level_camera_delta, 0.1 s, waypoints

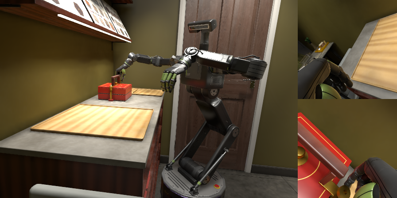R -240 200 1630, 0 100 0, -100 0 -3, 12, tips 15 28 124, 15 67 125, 6 44 67, -10 42 60, -21 40 55. L 96 147 903, -16 98 -14, 74 21 64, 24, tips 15 -27 124, 21 -66 125, 4 -67 126, -12 -66 122, -27 -69 109. Base. Camera 1196, 1 22 98, 100 -4 0

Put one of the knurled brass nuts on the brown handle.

R500501500500500500488t501504499i500495499m500500500r500500500l501500500 L500500500500499500501t500500500i500500500m500500500r500500500l500500500 B500500500
